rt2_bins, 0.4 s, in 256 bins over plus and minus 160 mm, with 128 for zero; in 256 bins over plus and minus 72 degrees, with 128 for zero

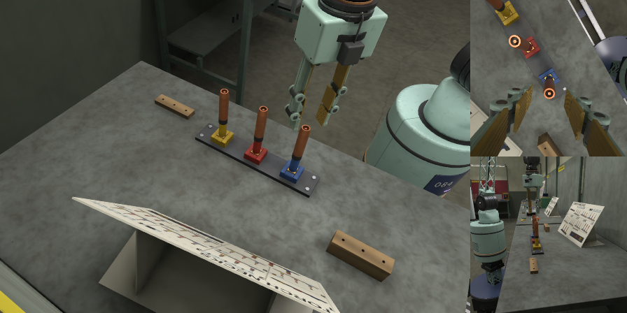R 79 -508 222, 0 -1 -100, -7 100 -1, 57. Base. Camera 545 -818 699, -62 20 -76, 23 97 6

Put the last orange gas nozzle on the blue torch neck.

0 129 129 166 127 128 128 96 128 128 128
